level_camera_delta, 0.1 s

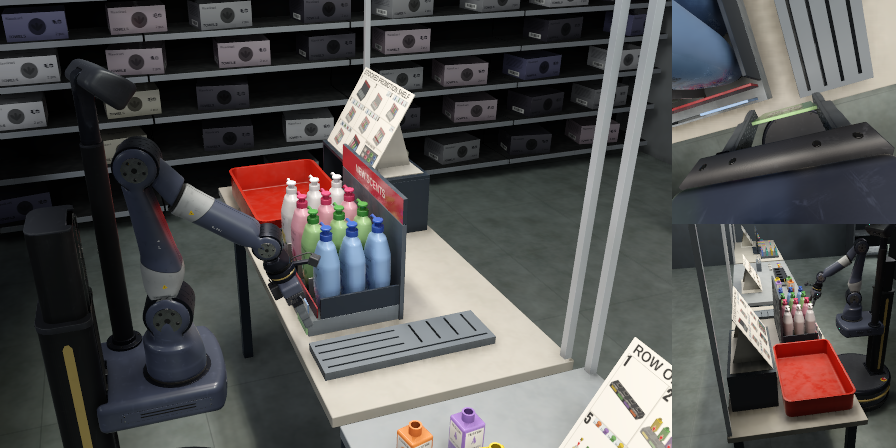R -90 925 1449, 33 94 11, 31 0 -95, 79. Base. Camera 1799, 0 43 90, 100 1 0

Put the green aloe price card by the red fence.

R483499551501500501488 B500500500
